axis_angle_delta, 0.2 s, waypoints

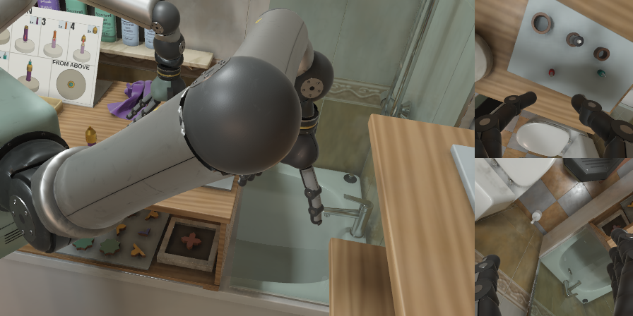R 407 -379 326, 0 0 -100, 0 100 0, 126, tips 0 -75 145, 23 74 147, 0 74 147, -23 74 147. L 567 109 157, 0 1 -100, 80 -59 -1, 41, tips 0 30 145, 23 -102 129, 0 -28 146, -23 -101 131. Base. Camera -133 -687 863, 63 49 -61, 67 -74 10

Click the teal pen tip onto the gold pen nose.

right position: 0.0 0.0 0.0; rotation: -0.78 -0.62 -0.04 0.1
left position: 1.4 -1.1 -0.5; rotation: 0.01 0.01 1.00 9.0; gripper: 4.1; thumb: 0.0 0.0 0.0; index: 0.0 0.0 0.0; middle: 0.0 0.0 0.0; ring: 0.0 -0.2 -0.2
base: 0.0 0.0 0.0
